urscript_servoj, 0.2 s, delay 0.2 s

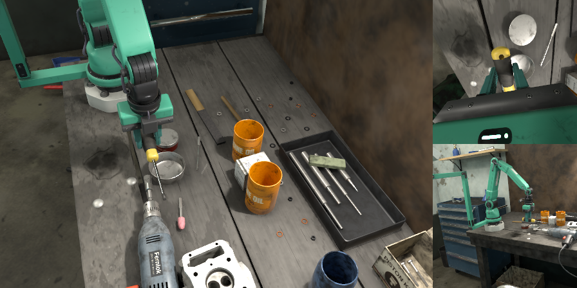R joints -8 10 128 47 6, 314 42 96, -10 -1 -100, -2 100 -1, 33. Camera 973 -30 771, -65 24 -72, 31 95 3
servoj([-0.1317, 0.1827, 2.2302, 0.8274, 0.1099])
rq_move(179)

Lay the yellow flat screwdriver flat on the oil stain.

servoj([0.1755, 0.1083, 2.4812, 0.6559, -0.2125])
rq_move(255)
